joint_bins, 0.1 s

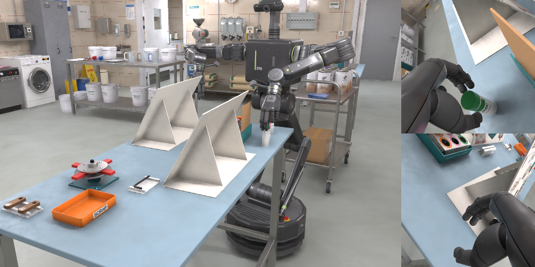R joints 83 80 -88 134 -106 52 -161, 359 -233 991, 0 0 -100, 78 63 0, 45, tips 15 17 124, 24 78 125, 6 77 125, -10 40 66, -22 39 60. L joints 107 50 -124 106 53 -60 89, 522 277 949, 0 0 -100, -95 -32 0, 40, tips 15 -19 124, 24 -74 125, 6 -74 125, -10 -40 66, -21 -39 59. Torso joints 332. Base. Camera 1825 1023 1380, -72 -62 -30, -65 76 -1

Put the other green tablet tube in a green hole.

128 128 128 128 128 128 128 121 128 128 128 128 128 128 128 128 128 128 128 128 128 128 128 128 128 128 128 128 128 128 104 128 126 128 128 130 128 128 130 128 128 128 128 128 128 128 128 128 128 128
